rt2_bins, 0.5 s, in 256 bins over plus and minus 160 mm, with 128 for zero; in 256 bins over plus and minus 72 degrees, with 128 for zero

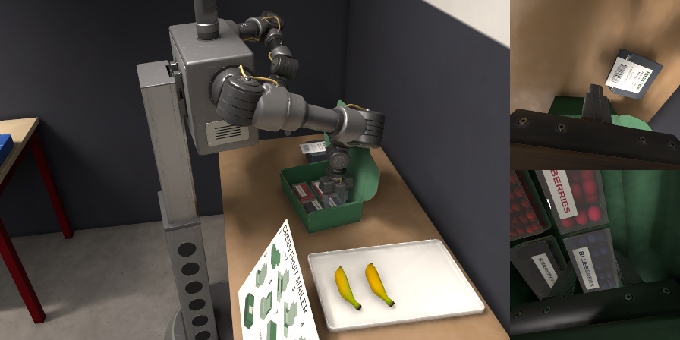R 434 -57 805, 0 0 -100, 100 1 0, 57. L 369 269 952, 20 0 -98, 98 0 20, 0. Base. Camera -151 -1258 1835, 20 81 -55, 96 -27 -5

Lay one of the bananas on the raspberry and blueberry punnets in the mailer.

0 128 128 136 128 128 128 96 128 128 128 128 128 128 255 128 128 128
